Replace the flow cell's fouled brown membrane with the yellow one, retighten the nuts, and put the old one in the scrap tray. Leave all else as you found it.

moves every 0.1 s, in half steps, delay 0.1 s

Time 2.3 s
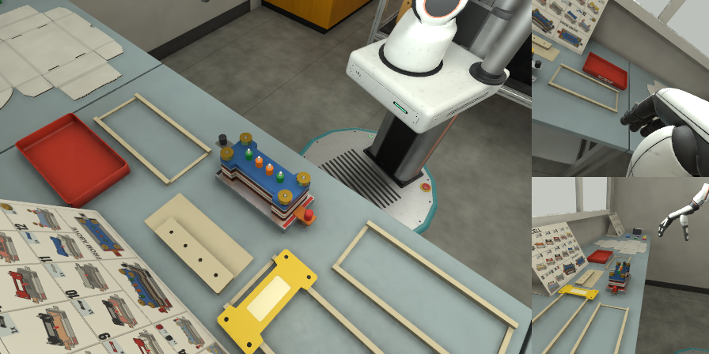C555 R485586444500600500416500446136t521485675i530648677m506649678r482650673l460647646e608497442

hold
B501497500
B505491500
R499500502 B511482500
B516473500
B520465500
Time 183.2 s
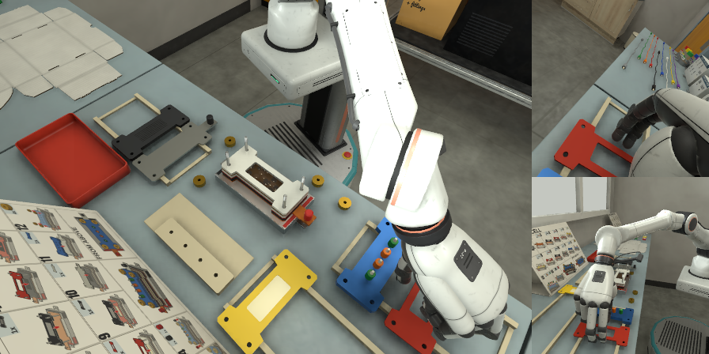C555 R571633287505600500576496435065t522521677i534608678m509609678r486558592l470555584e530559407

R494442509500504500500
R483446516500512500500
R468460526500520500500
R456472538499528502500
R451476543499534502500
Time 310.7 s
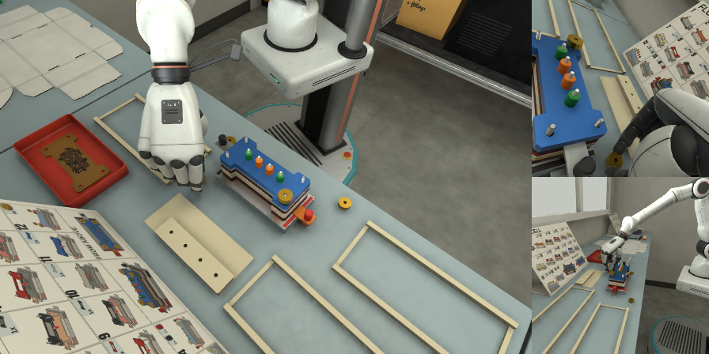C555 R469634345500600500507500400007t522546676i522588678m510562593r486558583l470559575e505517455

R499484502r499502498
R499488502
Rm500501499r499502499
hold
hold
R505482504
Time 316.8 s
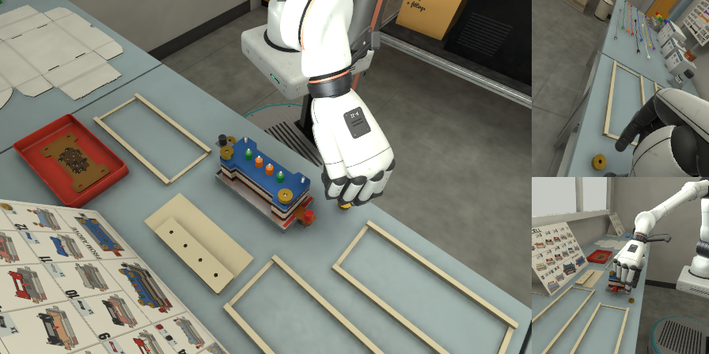C555 R542626333499600501554501416019t521538677i521595678m509561605r486557594l470555584e522516452

R508518500
hold
hold
hold
hold
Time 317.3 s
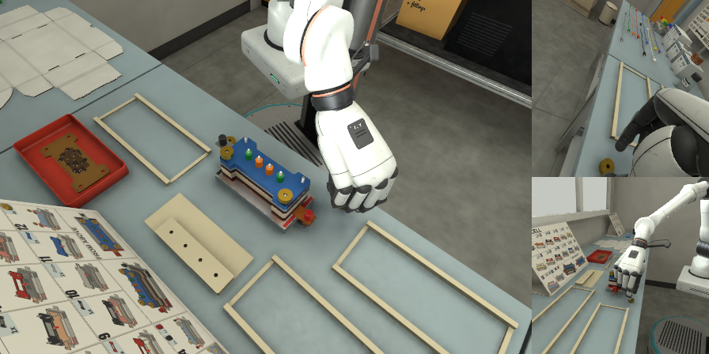C555 R543630332500600500556500417019t521538677i521595678m509561605r486557594l470555584e522518449

hold
R498500501
hold
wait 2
R499512502
R499526502
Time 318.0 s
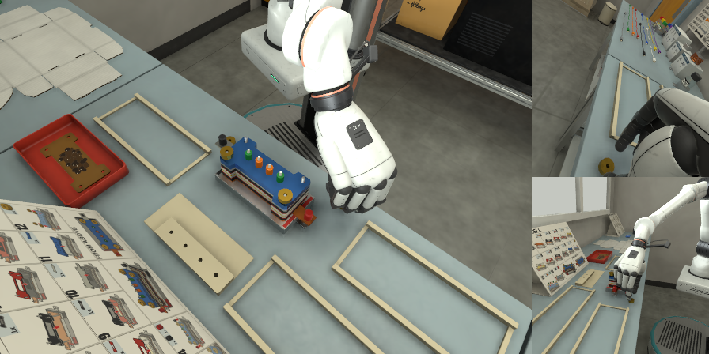C555 R543630332500600500556500417019t521538677i521595678m509561605r486557594l470555584e522518449

R499532502
R499524502
R499514504
hold
hold
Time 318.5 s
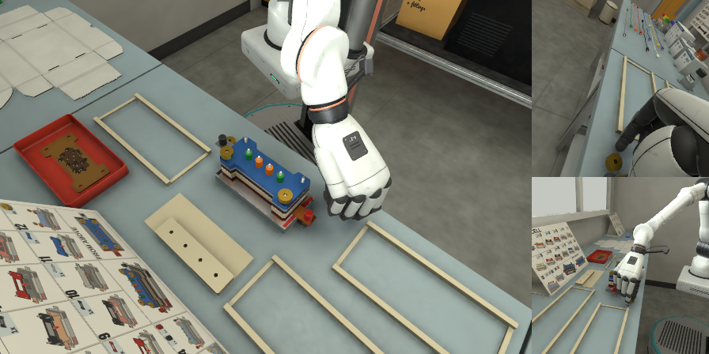C555 R543637332500600500556500417019t521538677i521595678m509561605r486557594l470555584e522519446

hold
Rt500506500i500494500
R499500502t500512500i501489500
Ri501487500
Rt501504499i501495499m500500499r500500499
Rt501508497i501491497m500500496r500500496l500501497
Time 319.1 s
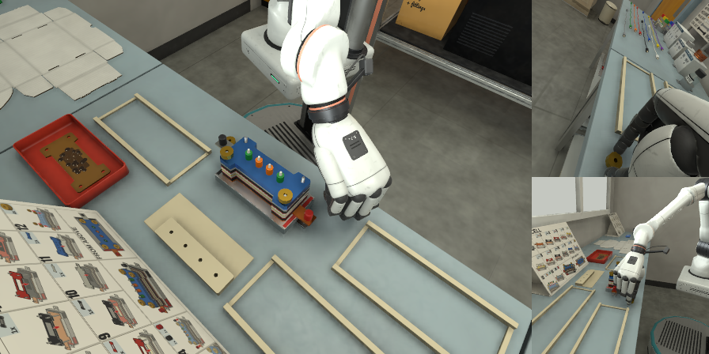C555 R543636332500600499556499417008t521546677i522589679m509562605r486557594l470555584e522519446

R501498504t502512495i502487495m500499495l501501496
R501494502t501512496i502488496m500500495r500500496
R499488502t501513497i502488497m500500495r500500496l501501496
R499482502m500500495r500500496
R499480502m500500496r500501496l501501497
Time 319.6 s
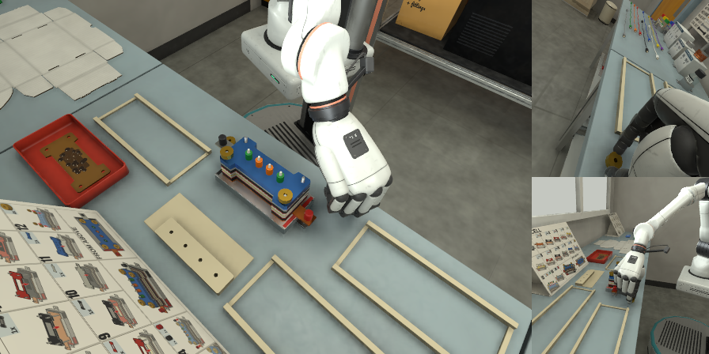C555 R543635332500600500556500417007t522547676i522588678m509562598r486557588l470557579e522519446

R500480500t501512497m500500496r500501496l500501497
R500484500m500500496r500501496l500501497
R499490502m500500496r499501496l500501497
Rm500501496r499501497l500501497
hold
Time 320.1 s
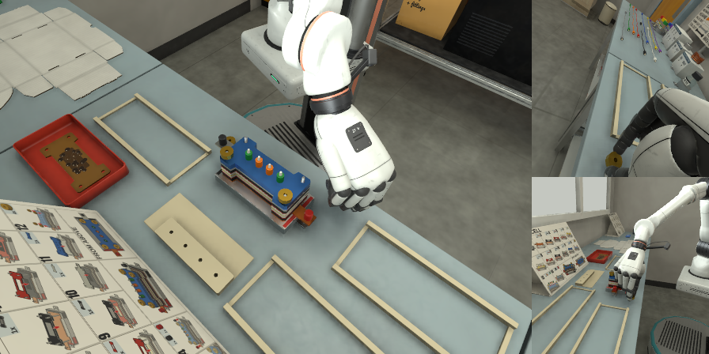C555 R543632332500600500556500417007t522547676i522588678m510562592r486558582l470559574e522518448

Rm500502498r500502498
hold
R499492502
R495480503500502500500
R487464503500512500500
R477450502500522500500
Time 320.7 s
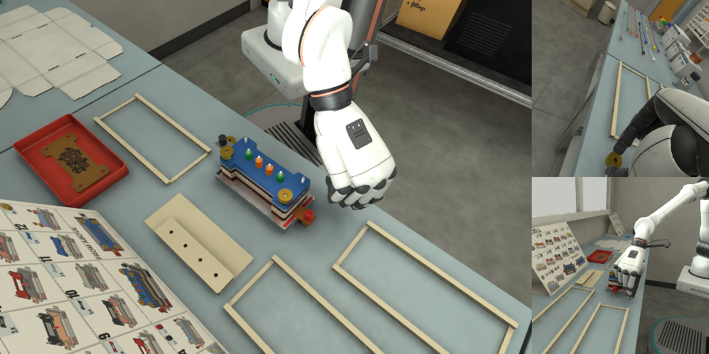C555 R542629332500600500554500416008t522547676i522588678m510564589r486560580l469559573e522518449

R466440503500532500500
R455432504500544500500
R449432505499550502500
R447442504499550502500
R446452506501550502500
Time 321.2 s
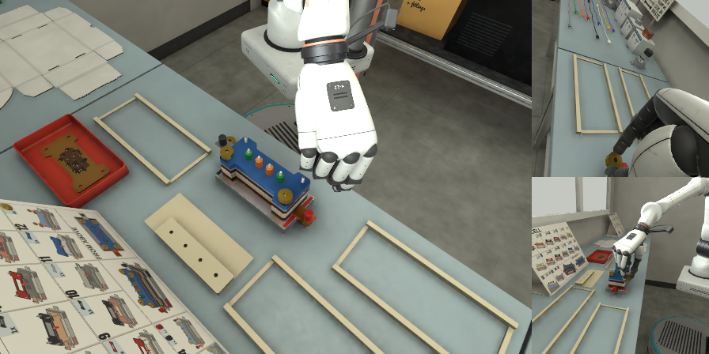C555 R531613333501600499519499402008t522547676i522588678m510564589r486560580l469559572e522513461

R449474505501548502500
R453496504501544504500
R468516504501530504500
R485522502501514504500
R495518503
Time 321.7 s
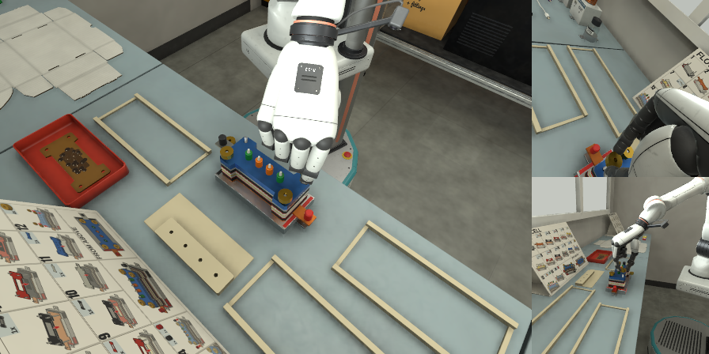C555 R520610334501600499482500402008t522547676i522588678m510564589r486560580l469559572e522512465

R499508502499500502500
hold
hold
hold
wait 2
R499502504500502500500
